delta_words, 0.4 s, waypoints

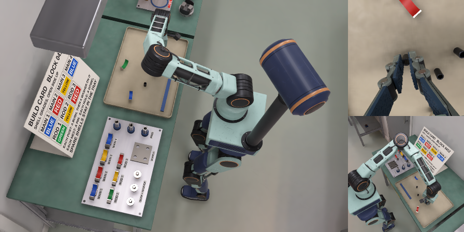R 79 1594 1078, 0 100 0, 11 0 -99, 13. Base. Camera 1641, 9 90 42, 100 -10 0

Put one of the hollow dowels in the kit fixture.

R up 66 near 4 tipaway 0 close 13 B500500500
